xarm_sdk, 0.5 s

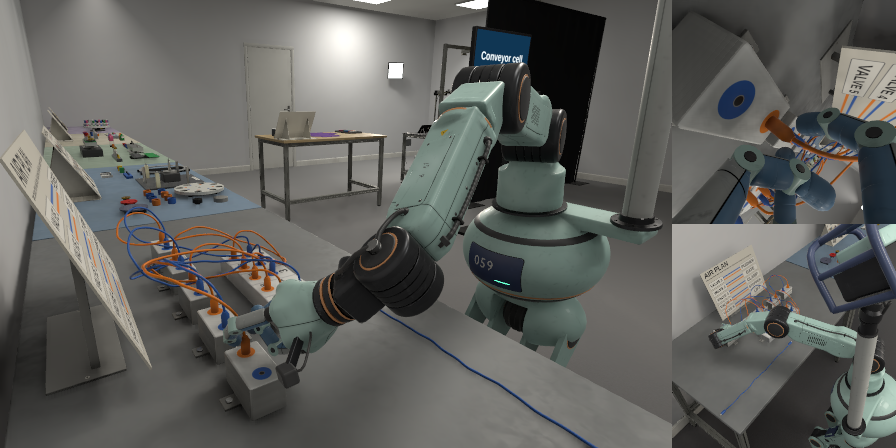R 706 66 71, 43 -71 -57, 20 -54 82, 29, tips 0 28 102, 21 7 141, -14 9 140. Base. Camera 876 538 390, -53 -80 -30, -84 55 1
arm.set_servo_cartesian([706.4, 65.6, 71.0, 124.6, -5.3, 27.6])
arm.set_gripper_position(173)
arm.move_thumb(0.0, 28.2, 101.6)
arm.move_index(21.5, 7.5, 141.5)
arm.move_middle(-13.7, 9.1, 140.2)
base.move(0.0, 0.0, 0.0)

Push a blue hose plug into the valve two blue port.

arm.set_servo_cartesian([706.1, 65.5, 70.7, 124.7, -5.2, 27.5])
arm.set_gripper_position(156)
arm.move_thumb(0.0, 28.0, 102.3)
arm.move_index(15.7, 8.4, 146.2)
arm.move_middle(-14.3, 8.9, 145.5)
base.move(0.1, 0.1, 0.0)
